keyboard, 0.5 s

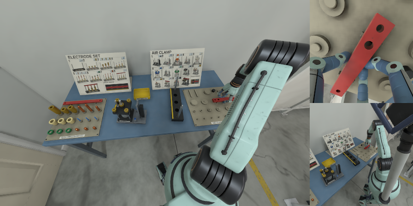R 525 632 496, 0 100 0, -10 0 99, 19, tips 0 -30 146, 6 9 142, -8 9 142. Base. Head -24 54. Camera 1520, 0 81 58, 100 0 0

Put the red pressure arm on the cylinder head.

> r8 x15
